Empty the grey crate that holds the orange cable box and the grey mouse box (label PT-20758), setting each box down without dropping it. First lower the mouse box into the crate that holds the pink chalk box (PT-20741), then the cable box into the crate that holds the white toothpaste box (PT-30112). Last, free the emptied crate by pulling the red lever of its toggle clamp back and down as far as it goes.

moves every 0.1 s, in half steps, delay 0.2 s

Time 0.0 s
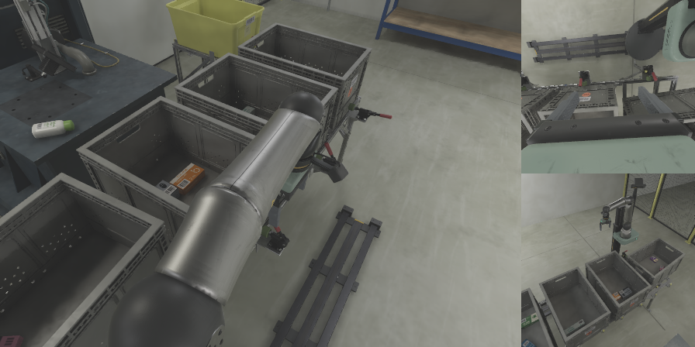C546 R518635357500600500447500415110e480576275

hold
B500497500
B500491500
B500481500
B500471500
B500463500
B500455500
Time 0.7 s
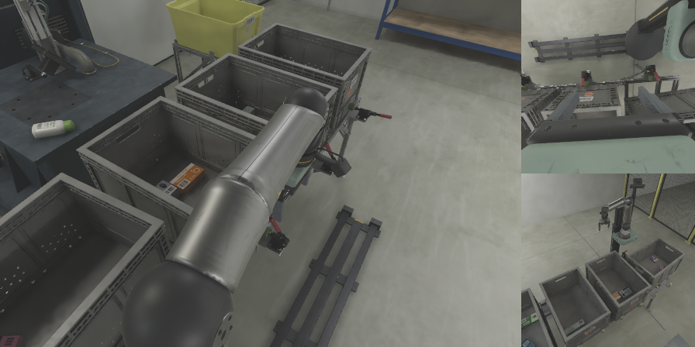C546 R522635364500600500447500415110e484576282

B500449500
B500443500
B500439500
B500435500
B500433500
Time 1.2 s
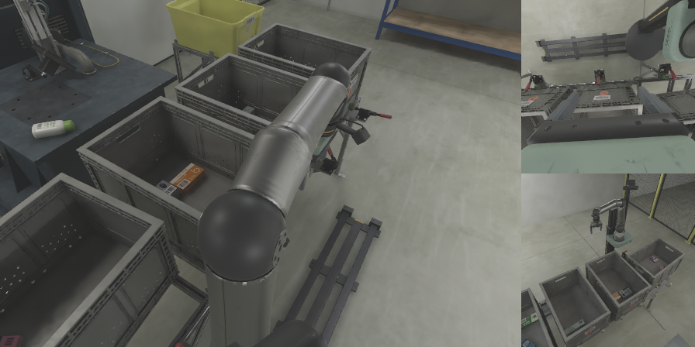C546 R538635389500600500447500415110e500576307

B500432500
B500433500
B500436500
B500439500
B500443500
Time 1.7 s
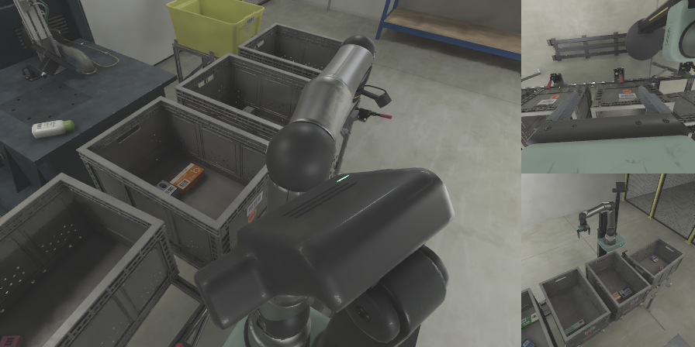C546 R558635420500600500447500415110e520576338

B500449500
B500456500
B500463500
B500472500
B500481501
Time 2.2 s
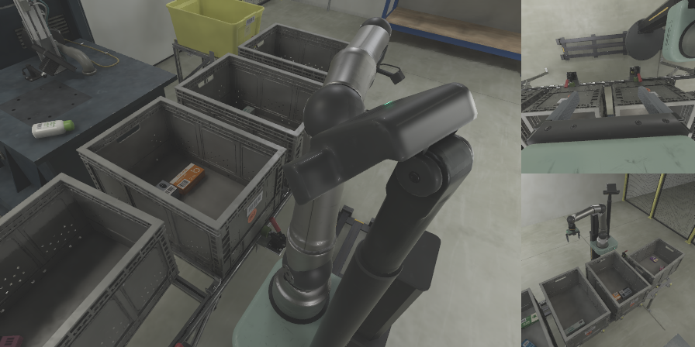C546 R572635443500600500447500415110e534576361

B500490501
hold
hold
hold
hold
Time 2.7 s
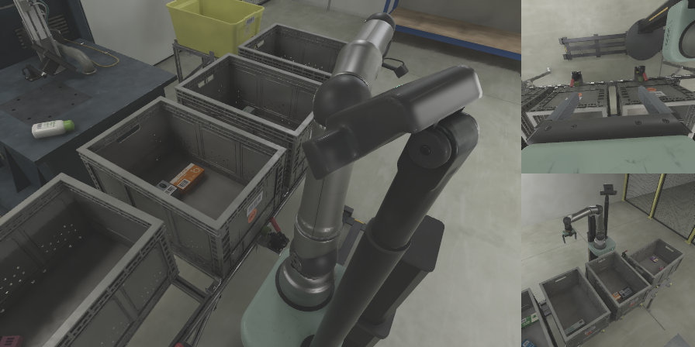C546 R575635448500600500447500415110e537576366

hold
R477512504500494500500
R449528508500486500500
R429540508500480500500
R420546508500478500500
R412548506500476500500
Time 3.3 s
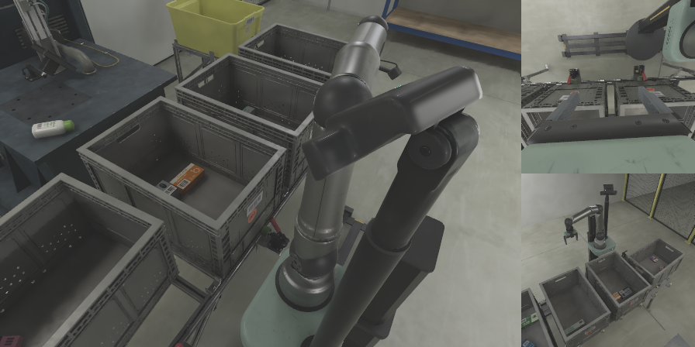C546 R567639449500600500453500412110e537575363

R406548504500476500500
R404552505500476500500
R404556508500476500500
R403554503501474502500
R408550499501474502500
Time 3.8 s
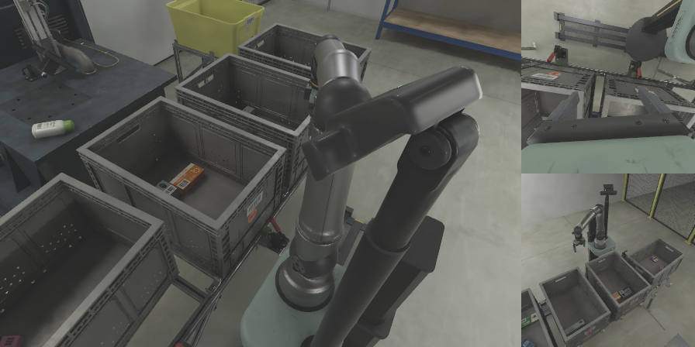C546 R545651450501600500473500404110e535575362

R412548499500476500500
R412550503500476500500
R413552505500476500500
R416552506500476500500
R413554508501476502500
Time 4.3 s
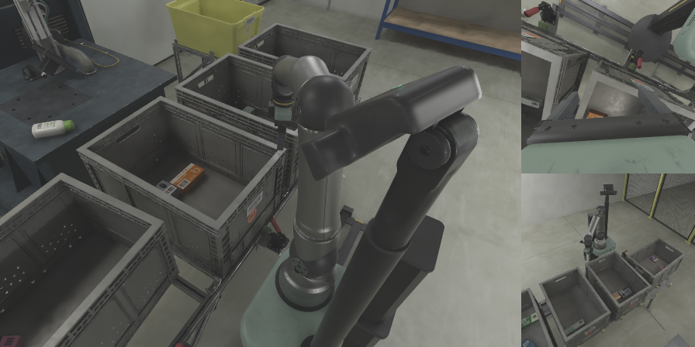C546 R517667451501600500499500400110e526577368

R410556507499476503500
R412556506500474500500
R412554503500476500500
R412552503501476502500
R412552506501476502500
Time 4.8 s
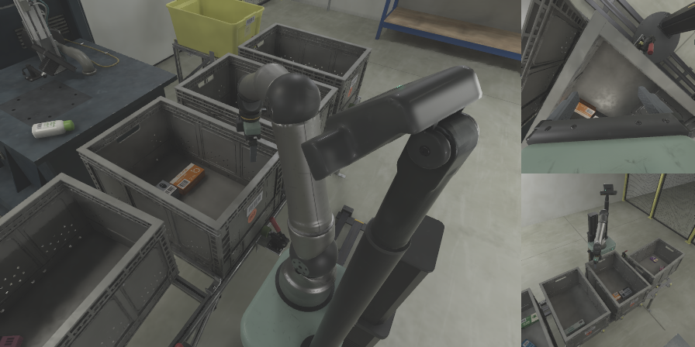C546 R492683453501600500523500403110e512582377

R411552504501476502500e442532528
R408552503500476500500
R409550505500476500500
R412548506501476502500
R413548505501474502500
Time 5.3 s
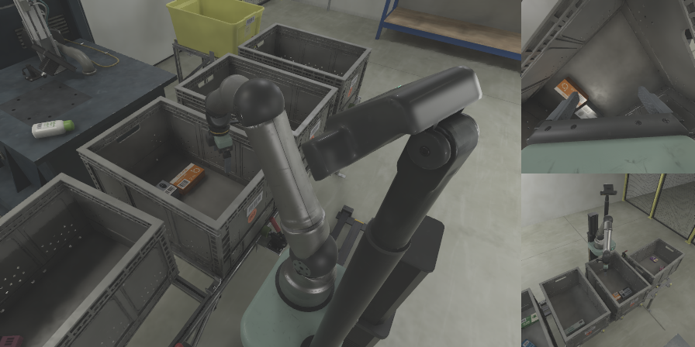C546 R470696454501600500542500409110e500589383

R412552506500474500500
R411554509500476500500
R410554507501476502500
R407554506501476502500
R406552504501476502500
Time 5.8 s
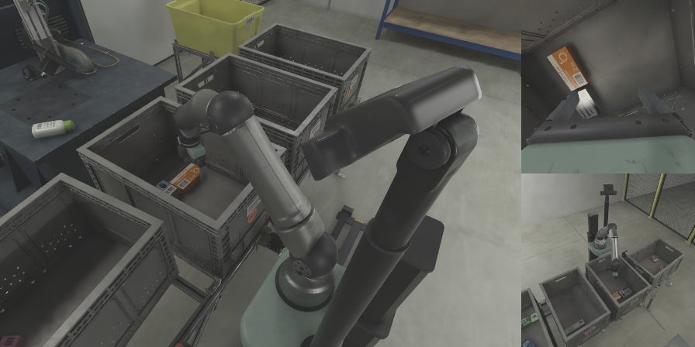C546 R445710455501600499563499422110e485602392

R406554504501476502500e445572517
R409554505501476502500
R416552506500478500500
R428544506500480500500
R446532505501484502500
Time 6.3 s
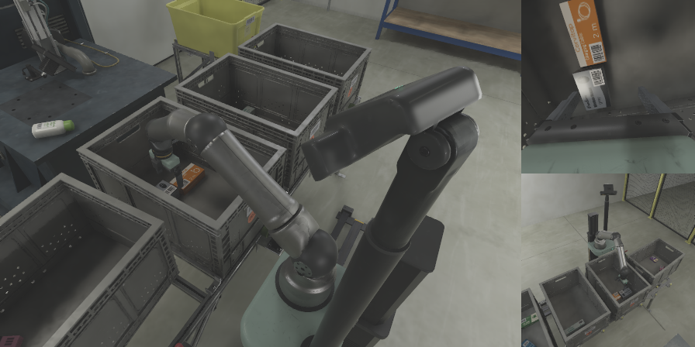C546 R417727457500600500581499441110e469626399

R466520505501490502500
R484508504
hold
hold
hold
